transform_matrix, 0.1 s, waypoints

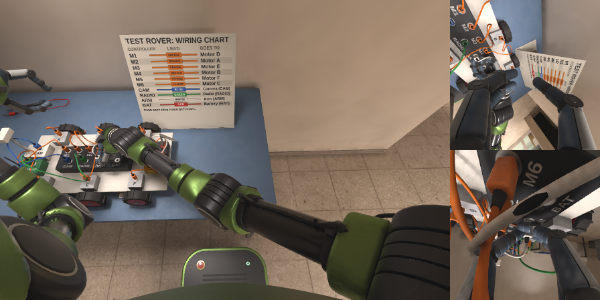R 495 449 939, -11 66 -74, -91 -36 -19, 0, tips 0 -8 143, 12 -4 142, -12 17 147. L 548 496 1196, 50 -33 -81, 77 -26 58, 25, tips 0 21 146, 12 -20 147, -12 -21 146. Base. Head -1 60. Camera 100 1 1647, 50 -1 -87, -3 -100 0
right matrix: 0.390 -0.915 -0.105 0.495 -0.657 -0.356 0.665 0.449 -0.646 -0.190 -0.740 0.939; gripper: 0.000; thumb: 0.000 -0.008 0.143; index: 0.012 -0.004 0.142; middle: -0.012 0.017 0.147
left matrix: 0.399 0.771 0.496 0.548 0.909 -0.261 -0.325 0.496 -0.121 0.581 -0.805 1.196; gripper: 0.025; thumb: 0.000 0.021 0.146; index: 0.012 -0.020 0.147; middle: -0.012 -0.021 0.146
base: 0.000 0.000 0.000
head: -0.026 1.047

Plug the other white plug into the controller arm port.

right matrix: 0.390 -0.915 -0.106 0.495 -0.662 -0.359 0.658 0.449 -0.640 -0.187 -0.746 0.937; gripper: 0.003; thumb: 0.000 -0.015 0.144; index: 0.012 0.014 0.145; middle: -0.012 0.015 0.145
left matrix: 0.398 0.773 0.493 0.547 0.908 -0.257 -0.331 0.495 -0.129 0.580 -0.805 1.195; thumb: 0.000 0.022 0.146; index: 0.012 -0.021 0.147; middle: -0.012 -0.020 0.146
base: 0.000 -0.001 0.000
head: -0.029 1.047
